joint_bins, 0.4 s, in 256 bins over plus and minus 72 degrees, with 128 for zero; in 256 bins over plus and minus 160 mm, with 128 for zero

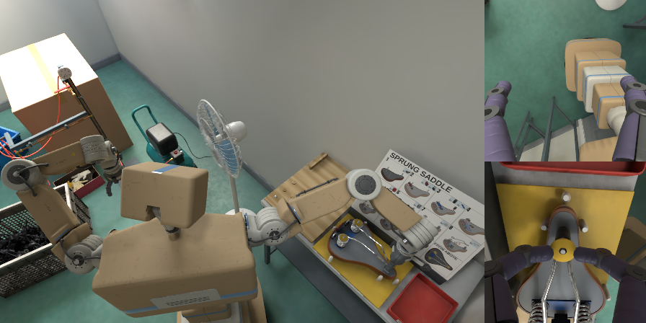R joints 150 64 65 82 62 26 -12, -59 -710 111, 0 0 -100, -55 84 0, 21, tips 0 -21 130, 0 17 130. L joints 134 34 -105 116 -84 36 -100, 331 238 264, 0 0 -100, 0 -100 0, 126, tips 0 75 146, 0 -74 147. Torso joints 495. Base. Camera -374 -193 1203, 63 -3 -77, -13 -99 -7

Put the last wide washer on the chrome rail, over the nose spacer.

127 128 129 128 127 128 128 12 128 128 128 128 128 128 128 128 128 128 128 128 128 255 128 128 128 128 128 128 128 128 128 128
